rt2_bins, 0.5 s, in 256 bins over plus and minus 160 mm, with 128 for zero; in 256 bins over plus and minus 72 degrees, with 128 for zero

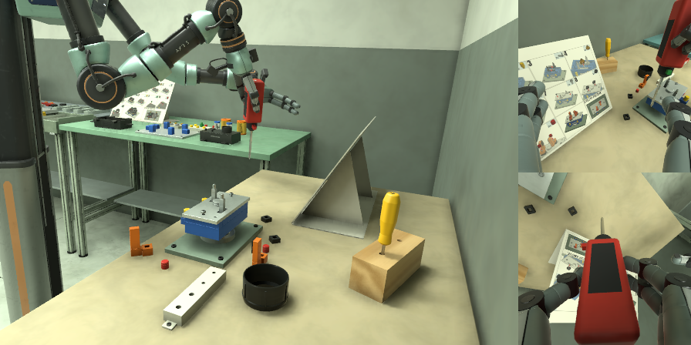R 505 -193 318, 38 20 -90, -6 98 20, 36, tips 0 -27 145, 12 26 146, -12 26 146. L 612 -39 287, 16 -94 -31, -99 -17 -1, 126, tips 0 75 145, 12 -74 147, -12 -74 147. Base. Camera 268 -1145 418, 26 93 -28, 97 -25 5

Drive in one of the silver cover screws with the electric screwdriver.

0 59 47 116 118 129 76 213 128 128 128 128 128 128 128 128 128 128 128 128 128 128 128 0 128 128 128 128 128 128 128 128 128 128 128 128
